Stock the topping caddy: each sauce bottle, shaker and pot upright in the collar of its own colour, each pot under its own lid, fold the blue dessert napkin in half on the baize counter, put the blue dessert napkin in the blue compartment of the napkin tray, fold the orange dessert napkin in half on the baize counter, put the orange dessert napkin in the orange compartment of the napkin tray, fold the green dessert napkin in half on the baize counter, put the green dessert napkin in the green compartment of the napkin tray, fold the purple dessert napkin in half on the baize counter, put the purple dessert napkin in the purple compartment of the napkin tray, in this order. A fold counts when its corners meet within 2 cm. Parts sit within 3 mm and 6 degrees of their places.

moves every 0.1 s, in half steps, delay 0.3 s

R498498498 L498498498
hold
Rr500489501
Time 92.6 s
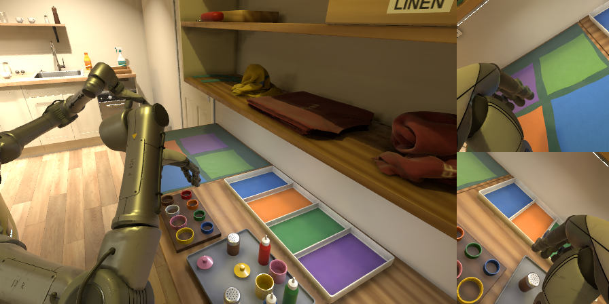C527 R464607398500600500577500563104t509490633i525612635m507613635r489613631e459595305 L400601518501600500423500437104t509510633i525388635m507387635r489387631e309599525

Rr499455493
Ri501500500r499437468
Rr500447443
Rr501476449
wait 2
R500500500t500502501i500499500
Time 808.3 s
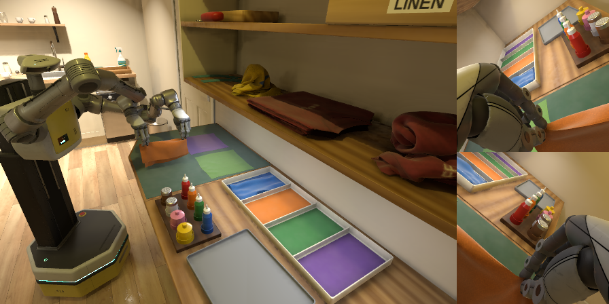C527 R398638530512598483558479421000t518547633i525560635m507557634r488546560e363549487 L443638554513598484436521574000t518453633i526441635m506444634r489454560e371636638

Rt501512495 Lt501488495
Rt501512495 Lt501488495
Rt501512495 Lt501488495
Rt501512495 Lt501488495
Rt501512495 L498498498t501488495
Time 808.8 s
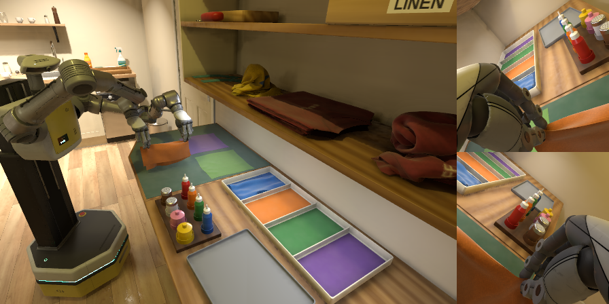C527 R401637525512598483558479421000t518547633i525560635m507557634r488546560e363549483 L445638549513598484436521574000t518453633i526441635m506444634r489454560e373635634

Rt501512495 Lt501488495
Rt501512495 Lt501488495
Rt501512495 Lt501488495
Rt501512495 Lt501488495
Rt501512495 Lt501488495
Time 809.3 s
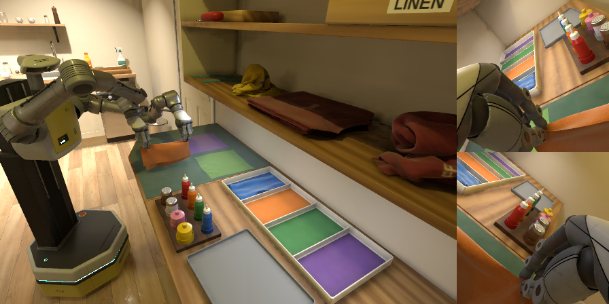C527 R401637525512598483558479421000t518547633i525560635m507557634r488546560e363549483 L445638549513598484436521574000t518453633i526441635m506444634r489454560e373635634

Rt501512495 Lt501488495
Rt501512495 Lt501488495
R498502500t501512495 L496502500t501488495
R496508502t501512495 L492508505t501488495
R492516506t501512495 L491514511t501488495
R489520513498500498500t501512495e508510526 L489516517t501488495
R485520521t501512495 L485516523t501488495
R484518529500500500500t501512495 L480514529t501488495
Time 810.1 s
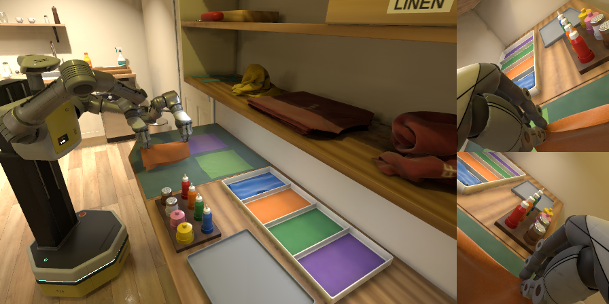C527 R400639526512598483558479421000t518547633i525560635m507557634r488546560e364550484 L445639550513598484436521574000t518453633i526441635m506444634r489454560e372637636

R482516531t501512495 L480512531t501488495
R482514529t501512495 L480514529t501488495
R482514529t501512495 L480514529t501488495
R482514529t501512495 L480514529t501488495
R482514531502500500500t501512495 L482514531502500502500t501488495
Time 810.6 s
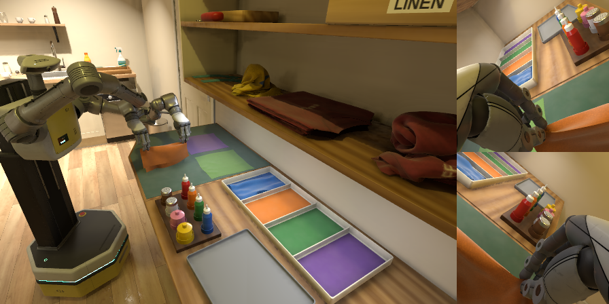C527 R397644532512598482557478421000t518547633i525560635m507557634r488546560e365553493 L441643557514598483436522574000t518453633i526441635m506444634r489454560e367641643

R482514531502500502500t501512495 L480514529t501488495
R482514529502500502500t501512495 L480514527502500502500t501488495
R482516527502500502500t501512495 L482516527t501488495
R482516527504500502500t501512495 L484518527502500504500t501488495
R484520525504500502500t501512495 L484522527t501488495
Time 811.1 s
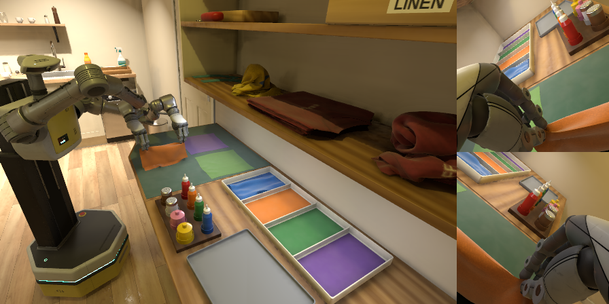C527 R393648541511598483557479421000t518547633i525560635m507557634r488546560e367556501 L436648565513598484436521574000t518453633i526441635m506444634r489454560e362644650

R484522525504500502500t501512495 L486522525504502502500t501488495
R482524525504500502500t501512495 L486524525504502504500t501488495
R481524523504500502500t501512495 L485524523504500504500t501488495
R483528521506500504500t501512495 L485524521504500504500t501488495
R485528519506500506500t501512495 L487526521506500506500t501488495
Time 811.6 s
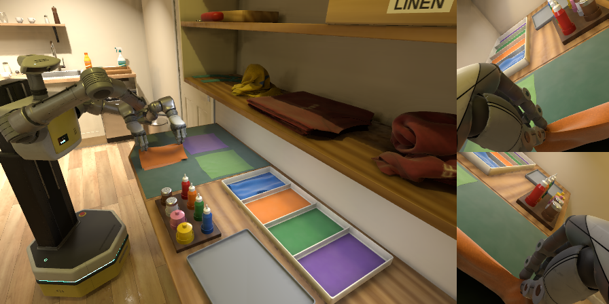C527 R389654548510598486558482420000t518547633i525560635m507557634r488546560e368561507 L432654573511598486436518575000t518453633i526441635m506444634r489454560e357647656

R487528519506500506500t501512495 L489528521506500506500t501488495
R489528519506500504500t501512495 L489530519506500506500t501488495
R489530517508500503500t501512495 L487530519508500505500t501488495
R487530519508500503500t501512495 L487526521508500505500t501488495
R485526521508500505500t501512495 L485524523506500506500t501488495
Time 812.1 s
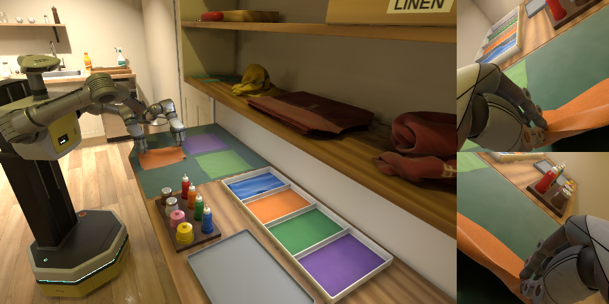C527 R385661554506599490558488419000t518547633i525560635m507557634r488546560e370567511 L429661579507599490436512576000t518453633i526441635m506444634r489454560e353648660

R485522521506500506500t501512495 L487522521506500506500t501488495
R489518517506500504500t501512495 L489522517506500504500t501488495
R491516511506498504500t501512495 L493516510506500504500t501488495
R494512504506500504500t501512495 L492510506504500504500t501488495
R496506500504500502500t501512495 L494504502t501488495
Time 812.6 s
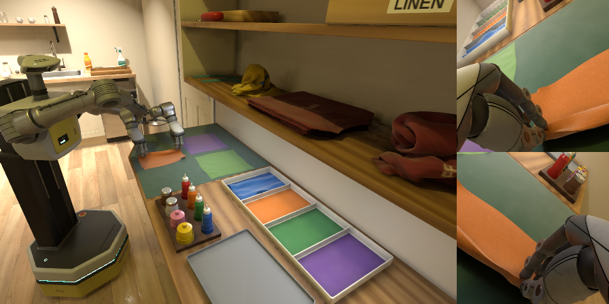C527 R382669560502600496558495419000t518547633i525560635m507557634r488546560e371573513 L426668585502600497435504576000t518453633i526441635m506444634r489454560e350649663

R498502500t501512495 Lt501488495
Rt501512495 Lt501488495
Rt501512495 Lt501488495
Rt501512495 Lt501488495
Rt500509496i499495498m500496498r501500501 Lt500492496i498505498m500504498r500500501
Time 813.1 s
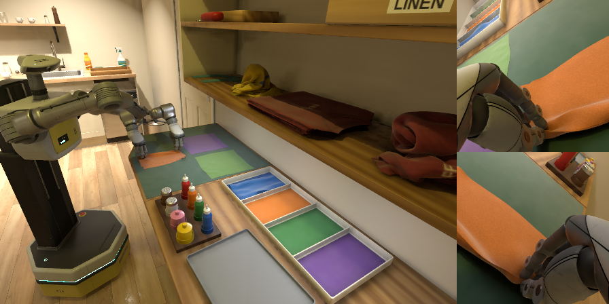C527 R381671562500600499559499419000t518547633i525560635m507557634r488546560e372574513 L425671587500600499435501576000t518452633i526441635m506444634r489454560e350649664

R496498500t499498500i500501500m500504500r501498505 L498498500t499502499i499498499m501496500r500502505
R494498502t498487501i500508501m500512501r500500507 L496498502t497513501i500491500m501488501r500502509
R494498504t497484502i500510501m500513501r500498509 L494498504t497516502i500488501m500486502r500500507
R496498504m500510501r500498507 L494498504t497515502m500489501r500501506
R496498502r500498504 Lt499507501
R496496500 L496496500i500499500m500499500
R498492500 L498492498
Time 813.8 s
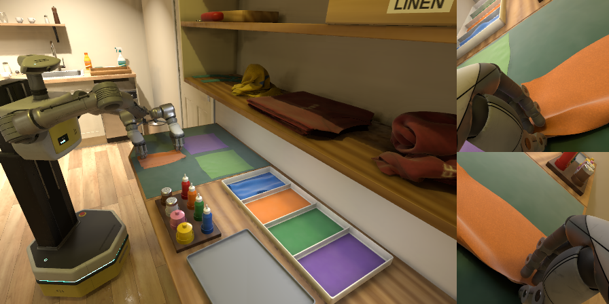C527 R380671563500600499559499419018t516534634i525568635m507568635r489544569e372574514 L424671587500600499435501576017t516465634i525432635m507432635r489455568e349649664

R498486500 L498486498
R498480498 L500480496
R500474494 L500474494
R501470490 L501470492
R503470488 L503470490
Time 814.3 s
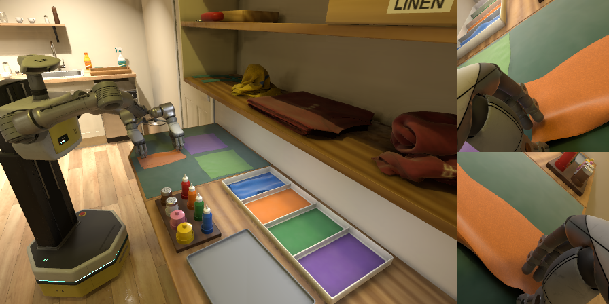C527 R380669563500600499559499419024t515530634i526571636m507571635r489543571e371573514 L424669588500600499435501576024t515470634i525429635m507429635r489457571e350648665

R505472486 L503472488
R505478488 L503476488
R503486490 L503482490
R501492492 L503490492
hold
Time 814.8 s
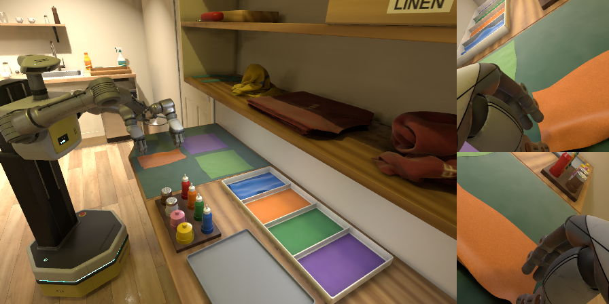C527 R381662561500600499559499419024t515530634i526571636m507571635r489543571e371568510 L425662586500600499435501576024t515470634i525429635m507429635r489457571e353644663

L498498498
hold
Rt500502500i500499500 Lt500498500
R498498496t501505500i500495500m500496500 L500500496t501495500i500503500m500504500
R497498492t501506500i500494500m500495500e498496498 L501502490t501494500i500504500m500505500
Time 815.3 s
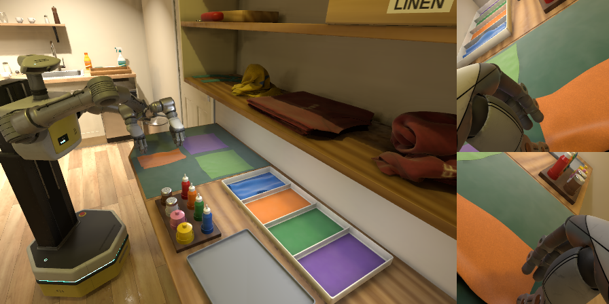C527 R382661560500600499559499419024t515530635i526571636m507571635r489543571e371568509 L426661585500600499435501576024t515470634i525429635m507429635r489457571e354644662

R495496486500502500500t501506500i500494500m500495500 L505504482502502500500t501494500i500505500m500505500
R491494481t501505500i500495500m500495500 L506506476t501495500i500505500m500505500
R490494477500502500500t500501500i500499500m500499500 L508508469500502500500i500505500m500504500
R490494475t500506498i500496499m500497499r500500499 L510510467500502500500t500497499i500501500m500501500
R490494475500502500500t500501500i500499500m500498500r500500501 L512510467500504500500t501491497i500504498m500504498r500500498
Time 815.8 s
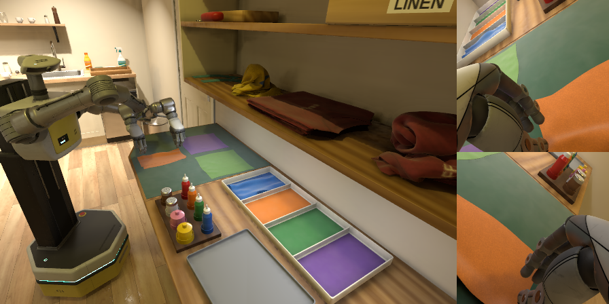C527 R381661558500600499558499419012t516537635i526564636m507566635r489543571e370566507 L427662582500600499436500577013t516463635i525434635m507434635r489457571e356644660

R490496475t500503499i500498499m500498499r500501500 L510510467t500499500i500501500m500501500r500500501
R490496475t500507498i499496499m500497499r500501498 L508516471t500496499i500503500m500503499r500500499
R490496475t500499500i500501500m500499500r501500500 L504520474t500492497i499504499m500504498r500499497
R490494477m500500501r500499501 L503524482t499503501i500500501m500499501r500500501
R491496479 L501524488i500498501r500500502
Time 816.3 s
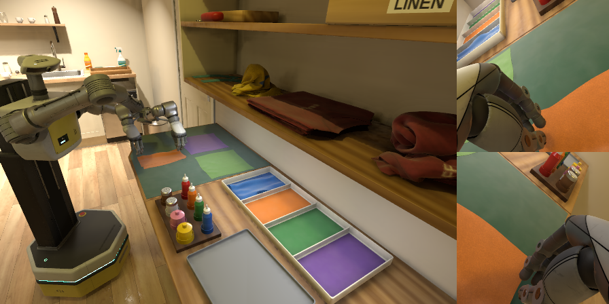C527 R379660552500600499557499418004t517541634i526561635m507562635r489544571e370564502 L430665574499600499437500578002t517457633i525438635m507439635r489457571e360646653

R493498484 L502518496m500497502
R495498488 L500512498
R497498492 L498506498
L498502498
hold
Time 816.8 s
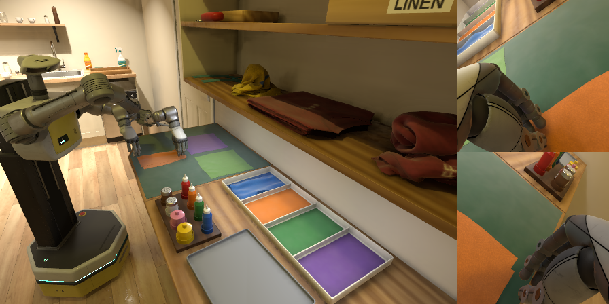C527 R378659547500600499557499418006t517540634i526562635m507562635r489543571e370563498 L431671571499600499437500578005t517460634i525438636m507438635r489456571e359649651

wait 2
L498498498
L498500498
L498502498
L498502498
L498502498
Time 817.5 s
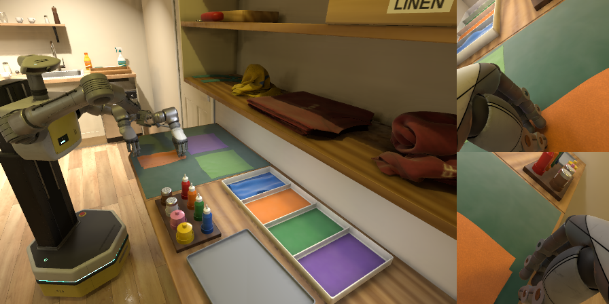C527 R378659547500600499557499418006t517540634i526562635m507562635r489543571e370563498 L431672571499600499437500578005t517460634i525438636m507438635r489456571e359649651

hold
L496502500
L496502502i501500500
L494502506
L493502510
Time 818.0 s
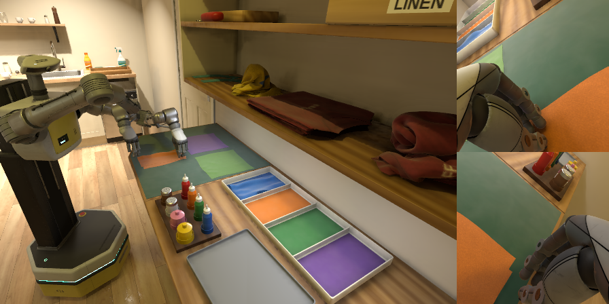C527 R378659547500600499557499418006t517540634i526562635m507562635r489543571e370563498 L431673571500600499437500578005t517460634i525438636m507438635r489456571e359650651

L491500513
L489500515
L489502515
L489500515i499501499
L491500515
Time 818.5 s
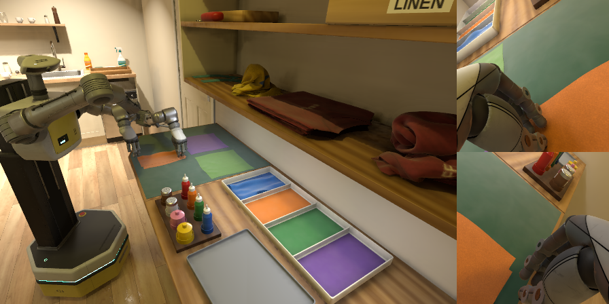C527 R378659547500600499557499418006t517540634i526562635m507562635r489543571e370563498 L430673574500600499437501578006t517460634i526438636m507438635r489456571e357650654

L491502515t500501500
L491500513
L491500511i500499501
L493500508
L494502506
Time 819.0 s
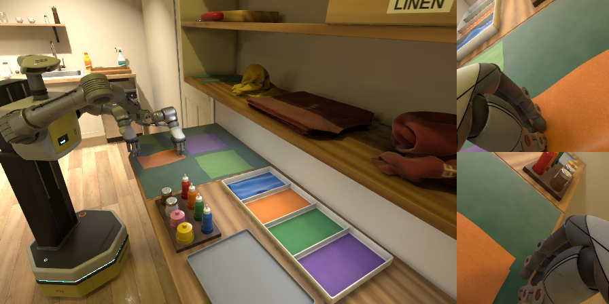C527 R378659547500600499557499418006t517540634i526562635m507562635r489543571e370563498 L428673578500600499437500578005t517460634i525439635m507438635r489456571e355650657

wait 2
L498502500i500502499m501500499
L498498500
L498492500
L500482498502502500500
L504476498502502502500m499500501
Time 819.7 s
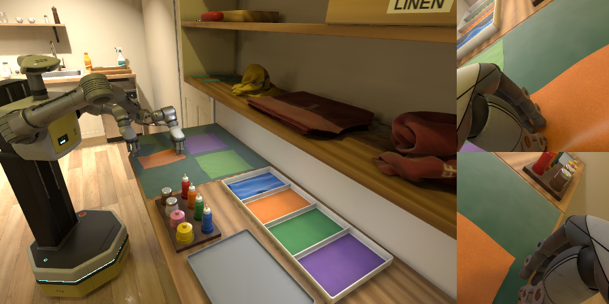C527 R378659546500600499557499418006t517540634i526562635m507562635r489543571e370563498 L427673579500600499437501578006t517461634i525438636m507438635r489456571e354650658

L510476495504500504500
L518480493506500504500i500499500
L522482493508500505500
L522480493508500505500
L518480493506500504500
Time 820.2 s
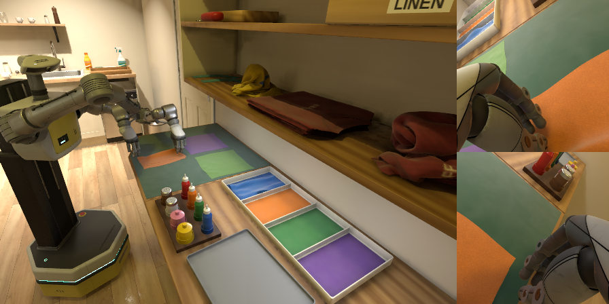C527 R378659547500600499557499418006t517540634i526562635m507562635r489543571e370563498 L429669579498600501438498578006t517461634i525439635m507438635r489456571e358646656

L514484495504500504500
L510488497504500502500
L508490497
L504494496502500500500
hold
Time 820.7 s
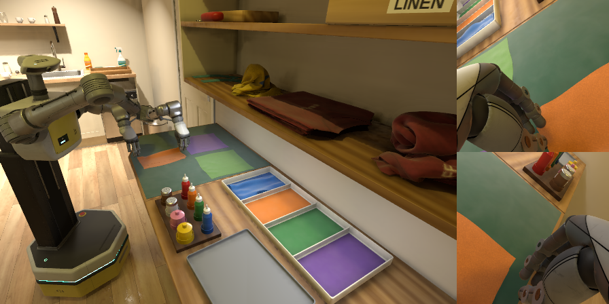C527 R378659547500600499557499418006t517540634i526562635m507562635r489543571e370563498 L434665578493600507438490578006t517461634i525438635m507438636r489456571e363640652

L498498498
hold
L496498498
R504500500 L494498496498500498500
R510504501 L490500497496500496500
R516508503 L486502497494500496500
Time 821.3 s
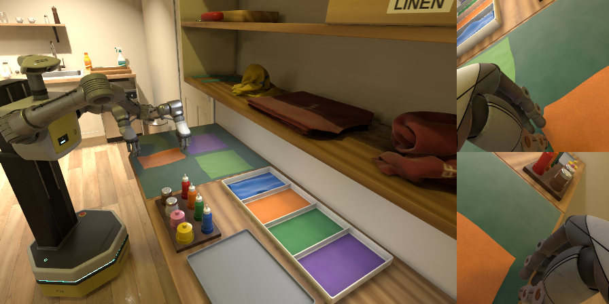C527 R378659547500600499557499418006t517540634i526562635m507562635r489543571e370563498 L435664578493599508438489578006t517461634i525438635m507438636r489456571e364639651

R518510505 L482502495494500494500
R524510506502502500500 L480504493492500493500
R526512506 L478506493492498493500
R526516506 L480508495494498496500
R522522507 L484512493496500498500
